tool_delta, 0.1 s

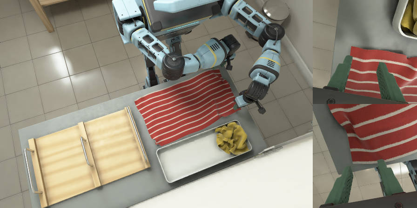R 389 1143 660, 0 100 0, -94 0 -35, 42. L 482 1143 424, 0 100 1, -94 0 -35, 42. Base. Camera 1205, 4 94 35, 100 -4 0

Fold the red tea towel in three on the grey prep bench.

R499500503500500503500 L501500503500500498510
